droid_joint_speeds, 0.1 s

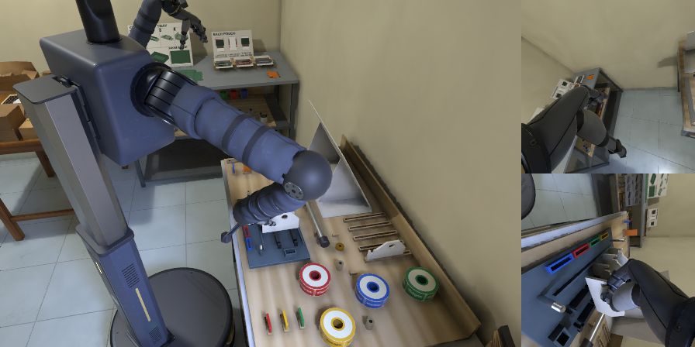R joints 40 80 -120 123 -58 -44 60, 279 -327 92, 55 -36 -76, 43 90 -11, 0, tips 15 39 124, 20 55 125, 4 52 125, -12 49 121, -28 51 109. L joints 52 39 -13 115 46 -115 28, 528 295 481, 0 0 -100, -100 0 0, 96, tips 15 12 123, 21 -106 124, 4 -106 125, -13 -107 122, -28 -104 102. Torso joints 847. Base. Camera -305 -808 891, 58 53 -62, 67 -75 -1

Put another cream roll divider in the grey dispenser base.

[0.02, 0.00, 0.00, -0.02, 0.04, 0.08, -0.04, 0.99, 0.000, 0.000, 0.000, 0.000, 0.000, 0.000, 0.000, 0.000, 0.000, 0.000, 0.000, 0.000, 0.000, 0.000, 0.000, 0.00, 0.00, 0.00, 0.00, 0.00, 0.00, 0.00, 0.00, 0.000, 0.000, 0.000, 0.000, 0.000, 0.000, 0.000, 0.000, 0.000, 0.000, 0.000, 0.000, 0.000, 0.000, 0.000, 0.000, 0.000, 0.000, 0.00]
